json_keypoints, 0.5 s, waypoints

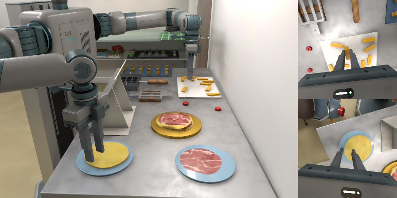R 496 -384 51, 0 4 -100, 0 100 4, 36. L 536 321 68, 0 0 -100, -39 92 0, 18. Camera 913 -831 478, -43 81 -41, 89 46 -2
{"right": {"points": [496.1, -388.6, 171.3, 496.3, -411.5, 50.2, 496.2, -355.7, 52.6]}, "left": {"points": [535.3, 321.4, 187.9, 528.3, 338.9, 67.8, 543.1, 303.6, 67.9]}}

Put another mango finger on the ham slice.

{"right": {"points": [496.5, -389.5, 170.7, 496.7, -412.3, 49.6, 496.6, -356.5, 52.0]}, "left": {"points": [572.4, 110.7, 209.7, 565.0, 126.0, 89.7, 580.6, 95.2, 89.7]}}
